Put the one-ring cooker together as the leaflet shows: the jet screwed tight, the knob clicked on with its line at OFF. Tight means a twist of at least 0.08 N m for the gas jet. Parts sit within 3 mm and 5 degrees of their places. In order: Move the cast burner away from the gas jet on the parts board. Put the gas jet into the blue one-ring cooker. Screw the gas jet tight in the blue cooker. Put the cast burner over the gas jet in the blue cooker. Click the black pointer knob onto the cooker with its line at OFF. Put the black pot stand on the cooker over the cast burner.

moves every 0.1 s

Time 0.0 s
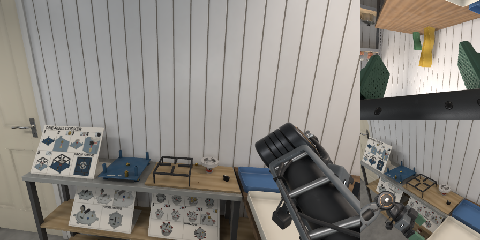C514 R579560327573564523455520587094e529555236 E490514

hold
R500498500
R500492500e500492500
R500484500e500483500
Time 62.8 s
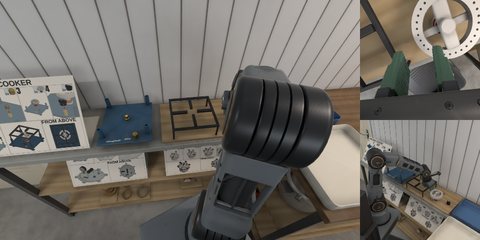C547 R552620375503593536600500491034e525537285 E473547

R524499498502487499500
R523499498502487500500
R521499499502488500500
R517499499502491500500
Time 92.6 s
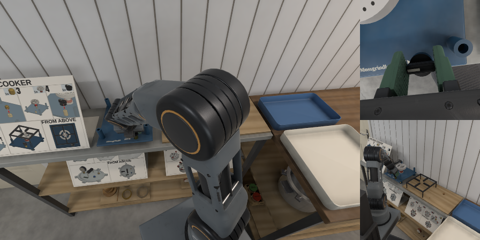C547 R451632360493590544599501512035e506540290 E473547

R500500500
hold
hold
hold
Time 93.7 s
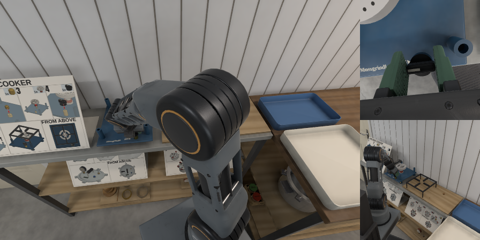C547 R451632360493590544599501512036e506540290 E473547

hold
R500499500
R500496500
R500493500
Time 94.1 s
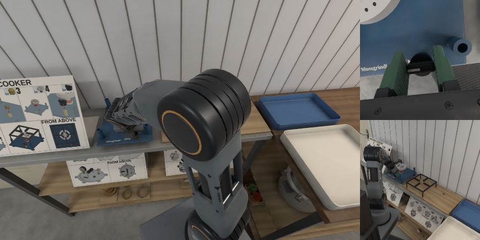C547 R451631360493590544599501512035e506540290 E473547

R500493500
R500495500
R500497500
hold
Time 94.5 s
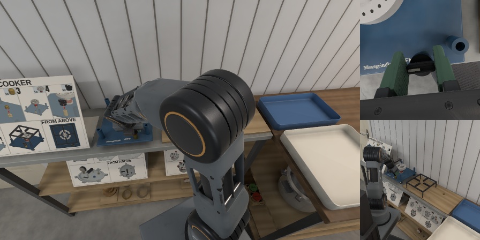C547 R451629360493590544599501512035e507539289 E473547

hold
hold
R500502501500499500500
R500504501500498500500
R500506500
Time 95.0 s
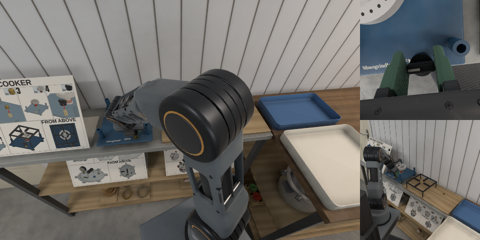C547 R451630360493590544599501514035e507540290 E473547

R500507500
R500509500
R500509500
R500507500500500501500
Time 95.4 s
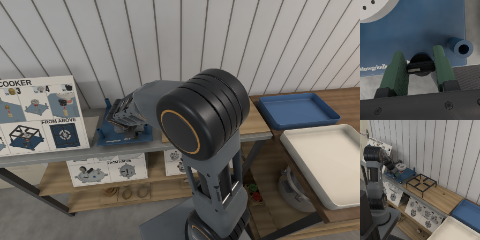C547 R451632360492590544599502514035e505540291 E473547

R500508500
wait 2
R500506500499500500500
R500504500
R500501500
R500499500
hold
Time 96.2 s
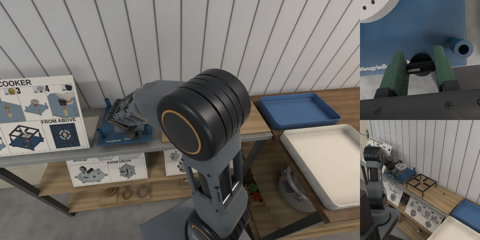C547 R451632360492590544599502514035e506540290 E473547

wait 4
R499500500
R499501500499500500514
R499501500499500500512
hold
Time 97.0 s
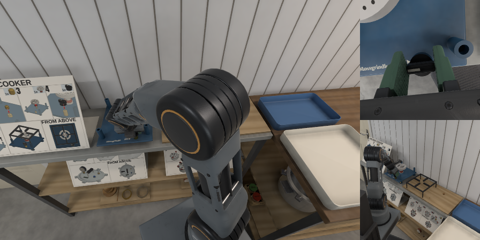C547 R451632360492590543599502514038e506540291 E473547

hold
hold
R501500500
hold
hold
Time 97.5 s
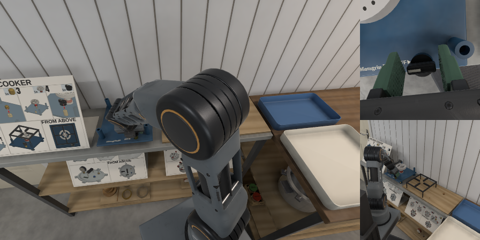C547 R451632360492590543599502514047e506540291 E473547

hold
R500493500500500500521
R502485501500501500500
R513478505498505500500
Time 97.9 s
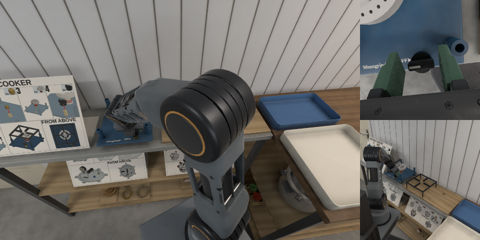C547 R452628361493590543599502513047e507539290 E473547

R525477512495509500500
R537486517492514500500
R545497520490517499500
R548502521490518499500
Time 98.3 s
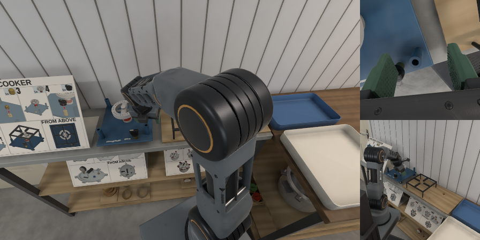C547 R469623368501595531600502491068e511539289 E473547

R548503521490518500500
R548503521490518501500
R548502521490518502500
R547502521490518503500
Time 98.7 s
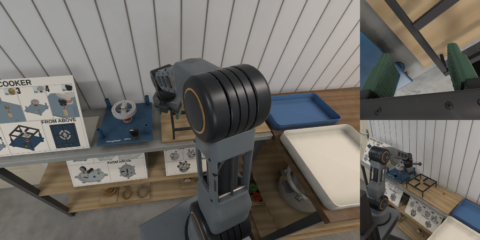C547 R490624377505599515593501464068e513540296 E473547

R546503521491517503500
R546503521492517503500
R542502519492516503500
R531501514494512503500
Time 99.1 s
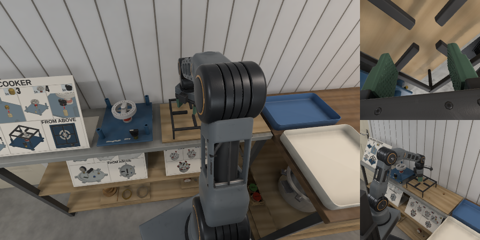C547 R508625386501600501582500442068e517543306 E473547

R519501509497508502500
R509501504
hold
hold
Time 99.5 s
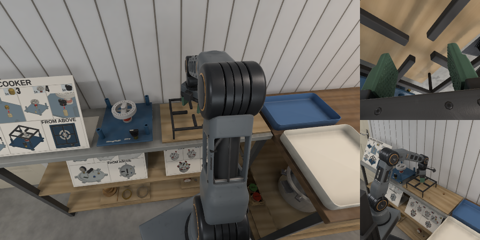C547 R512625387500600500579500438068e519544309 E473547

R500500500500500500500
hold
R500504500
R500510500
R500515500
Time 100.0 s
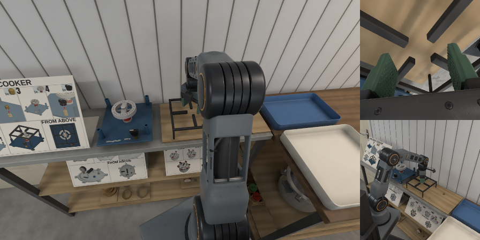C547 R512627387500600500579500438068e519545310 E473547

R501517500
R501516500
R500514500
R500510500
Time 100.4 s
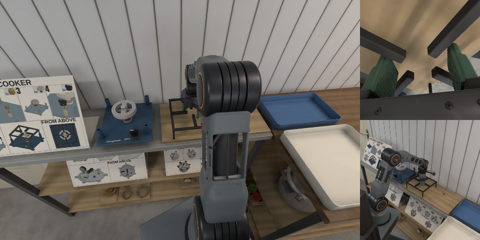C547 R512634387500600500579500438068e519546312 E473547

R500506500
hold
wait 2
R500500500500500500460
R500500500500500500460
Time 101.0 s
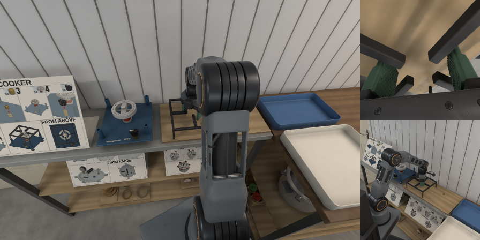C547 R512636387500600500579500438068e518546313 E473547

R500500500500500500460
R500500500500500500460
R500500500500500500460
R500500501500500500490
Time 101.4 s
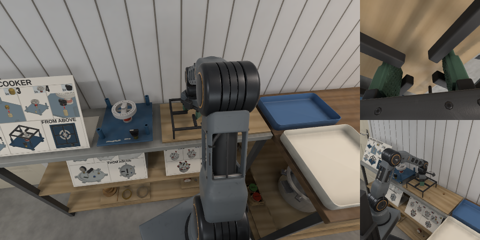C547 R512636387500600500579500439055e518546313 E473547

R500498501500500500490
R500495501500500500490
R500488501
R500479500
R500474500
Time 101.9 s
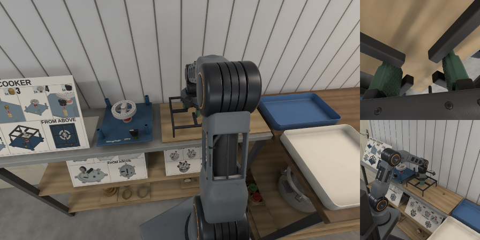C547 R512632387500600500579500439055e519545311 E473547

R500472500
R500475500
R500483500
R500491500
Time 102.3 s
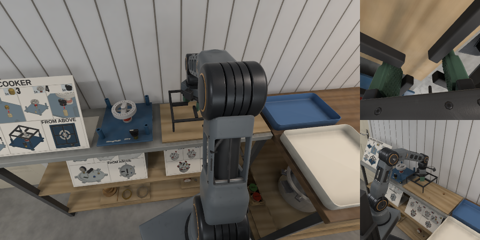C547 R512623387500600500579500439055e519544308 E473547

hold
R500496500
hold
hold
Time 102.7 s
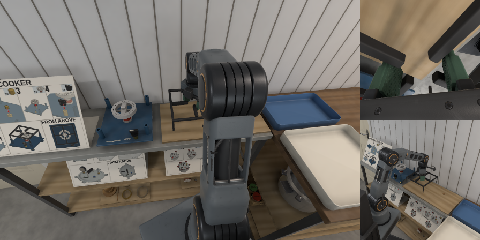C547 R512622387500600500579500439055e519544308 E473547

R500490500
R498481500
R489472499
R478469499
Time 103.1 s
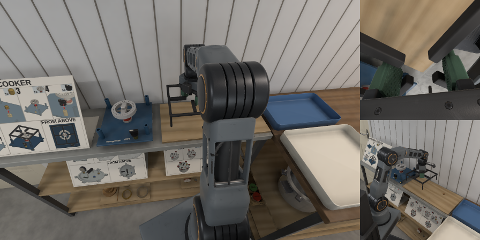C547 R509614387500600500579500439055e518543306 E473547

R463477498
R452490498
R447498498
R447499498
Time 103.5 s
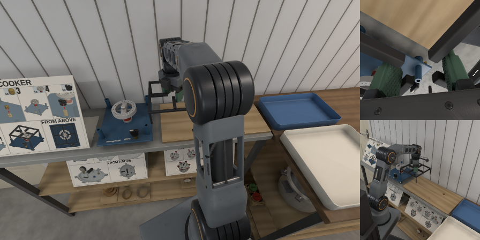C547 R488610386501600500579499438055e513544307 E473547

R447499498
R446500498
R446500498
R447499498
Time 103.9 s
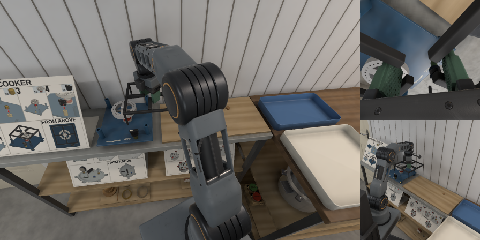C547 R464611386500600500579499438055e504547311 E473547

R446500498
R447500497
R450500498
R455501498
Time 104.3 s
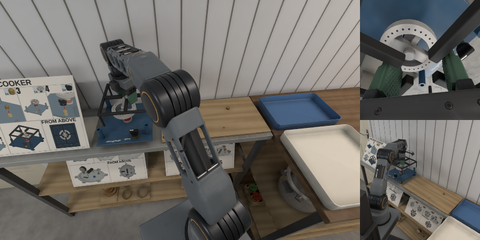C547 R442612385500600500579499439055e493555316 E473547

R471504499
R489506500
hold
R501499500
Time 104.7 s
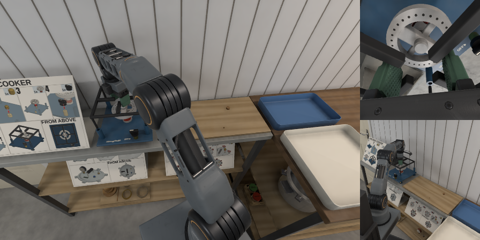C547 R437615384500600500579500439055e489558318 E473547

hold
hold
R501499500
R501502500
R501505499
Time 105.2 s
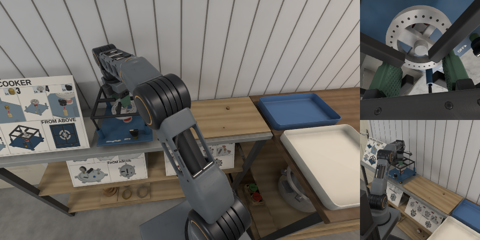C547 R437616385500600500579500439055e489558318 E473547

R500506499
R500506499
R500505500
R501503500
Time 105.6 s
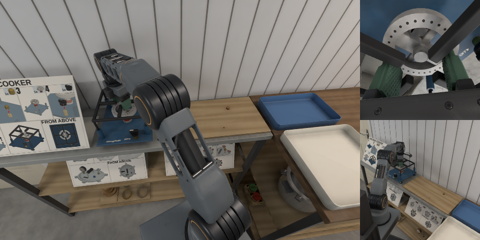C547 R437620384500600500579500439055e488559318 E473547

R501501500
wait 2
R500502499500500500514
R500502499500500500513
hold
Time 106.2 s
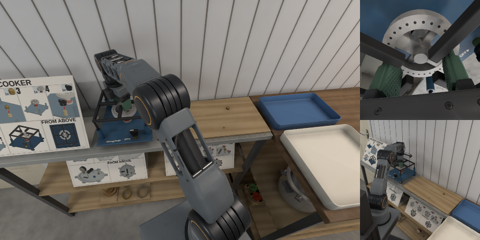C547 R437620385500600500579500439055e488559319 E473547

hold
hold
hold
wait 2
R500493500
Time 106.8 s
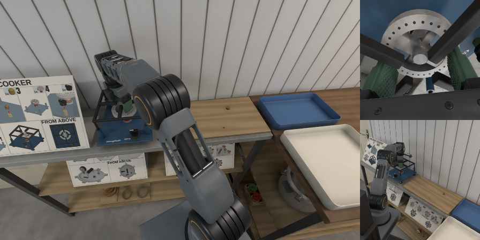C547 R437621384500600500579500439068e488559318 E473547

R501483500
R502470498501500501500
R505462494502500502500
R512462484506500505500
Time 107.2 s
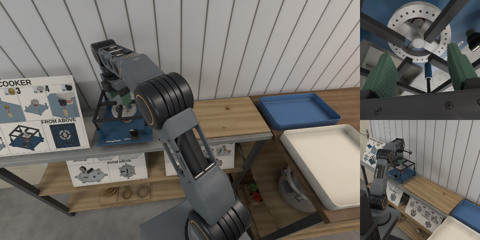C547 R438609383498600502579502439068e490555316 E473547

R520468475511500508500
R524472469513500510500
R525477468513500510500
R524480469512500509500
